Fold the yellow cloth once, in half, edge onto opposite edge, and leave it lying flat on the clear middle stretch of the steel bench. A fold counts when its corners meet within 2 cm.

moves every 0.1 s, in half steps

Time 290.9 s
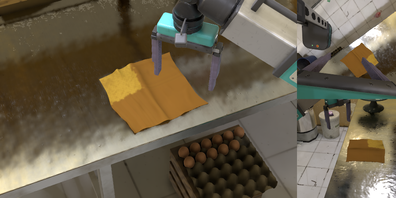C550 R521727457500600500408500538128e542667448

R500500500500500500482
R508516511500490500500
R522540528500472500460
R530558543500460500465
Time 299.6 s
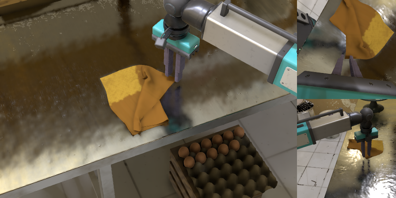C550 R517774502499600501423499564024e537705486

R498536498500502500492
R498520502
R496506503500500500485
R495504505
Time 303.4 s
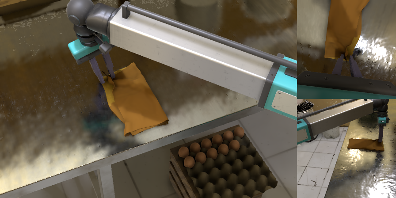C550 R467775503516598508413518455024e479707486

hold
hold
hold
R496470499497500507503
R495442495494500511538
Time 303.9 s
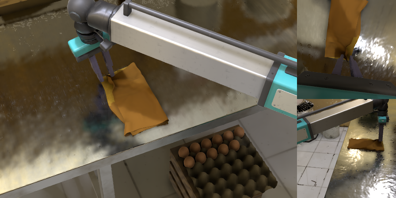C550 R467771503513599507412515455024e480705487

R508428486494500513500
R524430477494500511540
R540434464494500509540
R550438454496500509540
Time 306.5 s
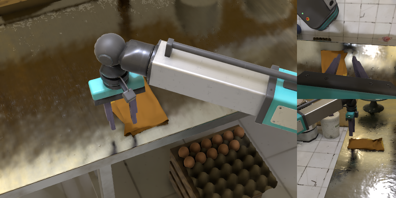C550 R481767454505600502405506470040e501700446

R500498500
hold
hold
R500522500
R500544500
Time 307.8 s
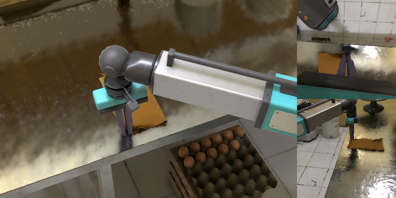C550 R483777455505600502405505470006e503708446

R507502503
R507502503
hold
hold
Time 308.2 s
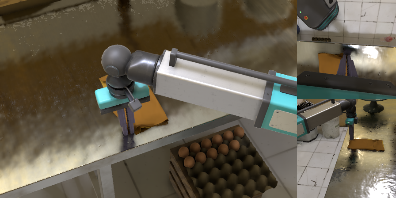C550 R484777455505600502405505470006e505708446

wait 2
R502500502
R509484502499500504500
R515466505497500507495
R522458506497500507500
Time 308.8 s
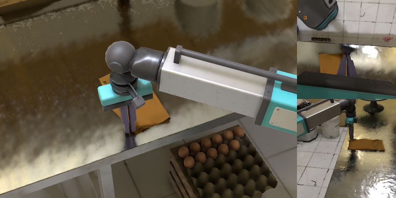C550 R486773456502600501405503470005e508705447

R524460510497500505500
R530468511498500502500
R530474511
R520484506
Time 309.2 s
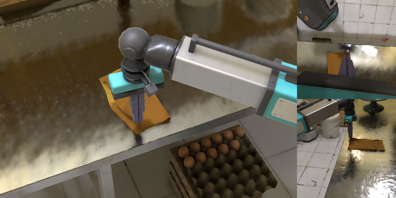C550 R492766458500600500405500470001e515699449

hold
hold
hold
hold
hold
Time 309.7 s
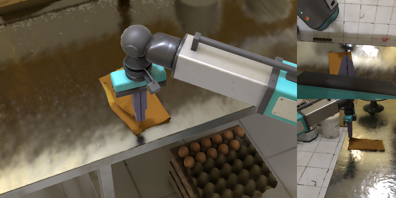C550 R493766458500600500405500470001e516698449

R517496513
R531492527
R537496532
R532502529
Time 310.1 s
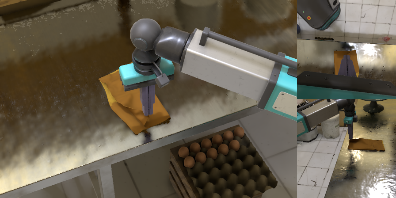C550 R498765463500600500405500470001e521698453

R520504519
hold
hold
hold
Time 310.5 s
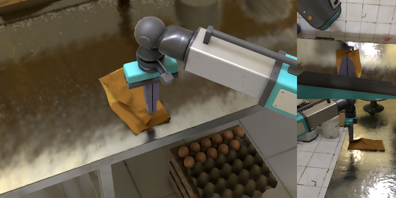C550 R500765464500600500405500470001e523698455

hold
R509478515
R516458532
R521450545
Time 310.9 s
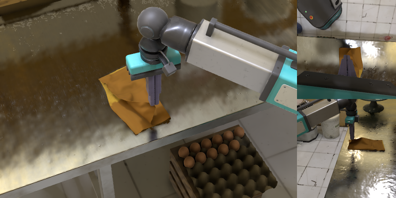C550 R502759469500600500405500470001e524695457

R521454549
R521462549
R519470547
R512484530
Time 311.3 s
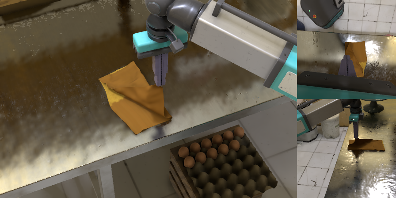C550 R506752479500600500405500470001e528688466

hold
hold
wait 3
R500498500
hold
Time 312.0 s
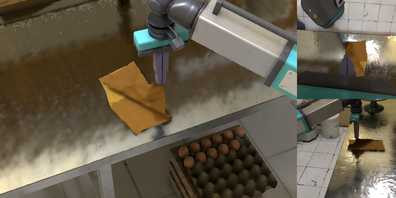C550 R507752479500600500405500470001e528687467

R505500507
R518504519
R516510511
R501518486
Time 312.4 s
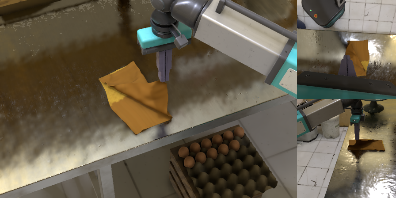C550 R509753481500600500405500470001e530688469

R487526462
R479532451
R472538448
R467542445
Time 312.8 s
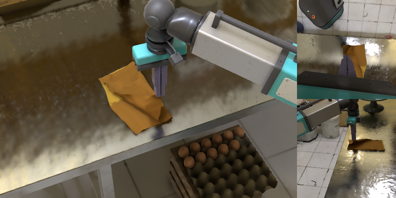C550 R505760472500600500405500470001e527693461

R463542446
R462542450
R469532463
R484516481
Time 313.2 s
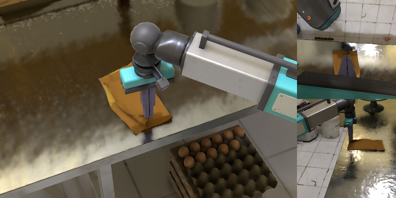C550 R497768462501600500405501470001e520701452

hold
hold
hold
hold
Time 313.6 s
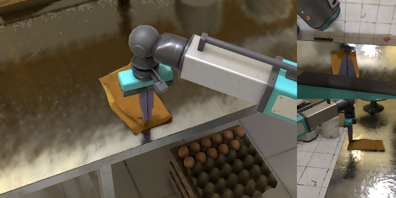C550 R497768461500600500405500470001e520701452

R483510487502500491500
R467524476505500483500
R462530473506500480500
R471528477505500483523
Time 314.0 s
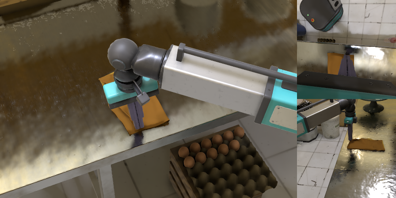C550 R491773456511599503405512470001e508705447

R483518487
hold
hold
hold
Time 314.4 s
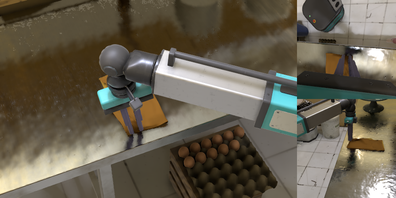C550 R489775455514599504406514470024e504707445

R500502500
hold
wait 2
R495472497499500504500
R492444500498500509537
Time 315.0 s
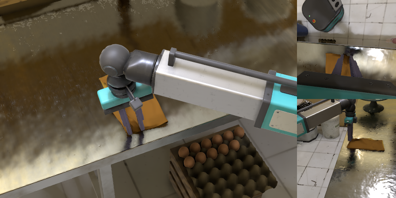C550 R489773455513599504405513470024e504705445

R496428513496500511500
R500430531496500511540
R501434551498500509540
R502440565498500509540
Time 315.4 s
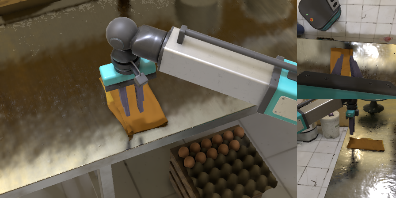C550 R489758461505600501405505470036e508692452

R498448576499500506540
R493458581499500504540
R490472577499500504540
R492482567499500504540
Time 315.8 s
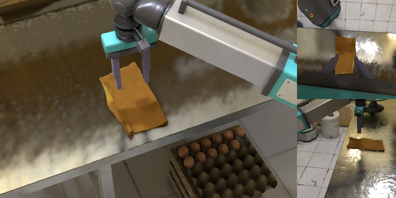C550 R487749477501600500405501470064e509684467

R495490540500500502540
R499496514502500500540
R500500500502500500526
hold
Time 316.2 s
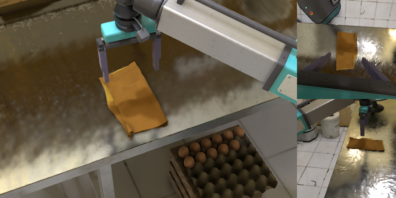C550 R487748482500600500405500470128e509683471

hold
hold
R499516472498514500472
R498530443498528500460
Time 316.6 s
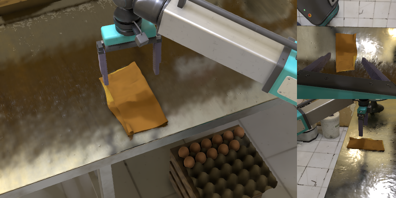C550 R487750478500600499403500477128e509684470

R496540423500536500460
R495544418498540500460
R496546413498542500460
R494544416498542500460
